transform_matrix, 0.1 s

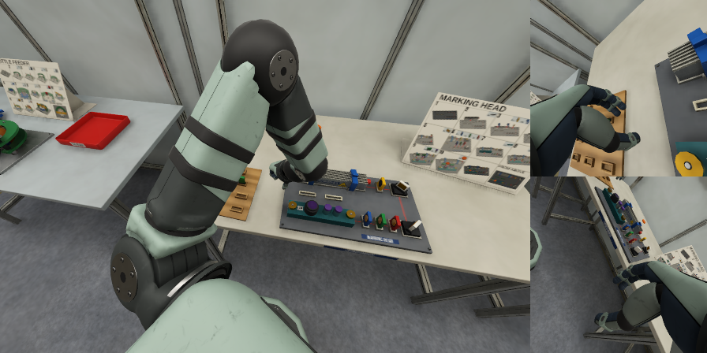R 322 -485 182, 0 0 -100, 57 82 0, 51, tips 12 8 104, 20 71 105, 5 71 105, -8 34 56. L 452 264 121, -1 0 -100, -45 -89 1, 38, tips 13 -13 104, 20 -64 105, 5 -64 106, -8 -34 55. Base. Head 40 52. Camera 111 46 654, 47 40 -78, 64 -76 0
right matrix: -0.818 0.575 0.003 0.322 0.575 0.818 0.002 -0.485 -0.001 0.003 -1.000 0.182; gripper: 0.051; thumb: 0.012 0.008 0.104; index: 0.020 0.071 0.105; middle: 0.005 0.071 0.105; ring: -0.008 0.034 0.056
left matrix: 0.893 -0.450 -0.006 0.452 -0.450 -0.893 -0.004 0.264 -0.003 0.006 -1.000 0.121; gripper: 0.038; thumb: 0.013 -0.013 0.104; index: 0.020 -0.064 0.105; middle: 0.005 -0.064 0.106; ring: -0.008 -0.034 0.055
base: 0.000 0.000 0.000
head: 0.700 0.901

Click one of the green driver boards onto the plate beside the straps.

right matrix: -0.818 0.575 0.001 0.322 0.575 0.818 0.000 -0.485 -0.001 0.001 -1.000 0.182; thumb: 0.012 0.007 0.105
left matrix: 0.990 -0.143 -0.005 0.437 -0.143 -0.990 -0.005 0.323 -0.004 0.006 -1.000 0.121; thumb: 0.013 -0.014 0.104; middle: 0.005 -0.065 0.106
